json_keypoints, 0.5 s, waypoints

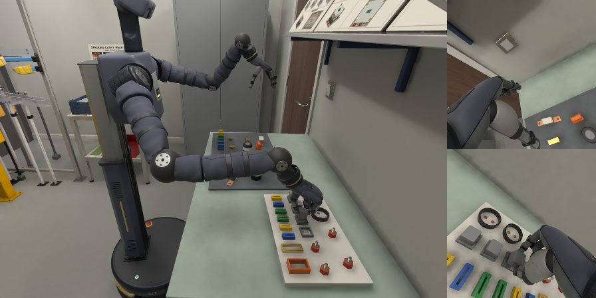R 613 -512 62, 0 1 -100, 99 -15 0, 11, tips 16 28 124, 16 63 126, 6 45 63, -11 43 56, -22 42 51. L 615 69 340, 0 0 -100, -100 0 0, 96, tips 15 12 123, 21 -106 124, 4 -106 125, -13 -107 122, -28 -104 102. Base. Camera 288 -1043 572, 11 88 -45, 99 -12 0
{"right": {"points": [612.5, -512.6, 181.9, 597.4, -509.2, 61.9, 628.0, -513.9, 61.9], "thumb": [16.3, 28.0, 124.0], "index": [16.5, 63.2, 125.7], "middle": [6.3, 44.7, 63.0], "ring": [-10.5, 42.6, 55.5], "little": [-22.1, 41.9, 50.7]}, "left": {"points": [615.1, 69.3, 459.6, 557.1, 69.4, 339.7, 673.1, 69.4, 339.6], "thumb": [15.0, 12.0, 123.1], "index": [21.1, -105.6, 124.2], "middle": [3.9, -106.2, 125.3], "ring": [-12.6, -106.9, 121.5], "little": [-28.2, -104.4, 102.2]}, "base": [0.0, 0.0, 0.000]}

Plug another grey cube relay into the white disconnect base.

{"right": {"points": [613.8, -512.3, 173.3, 604.3, -510.4, 53.3, 624.1, -513.0, 53.4], "thumb": [18.3, 45.7, 118.4], "index": [18.4, 46.3, 120.3], "ring": [-10.8, 42.9, 55.2], "little": [-21.5, 41.5, 51.2]}, "left": {"points": [615.2, 69.4, 459.6, 557.2, 69.4, 339.6, 673.2, 69.4, 339.6]}, "base": [0.1, 0.0, 0.000]}
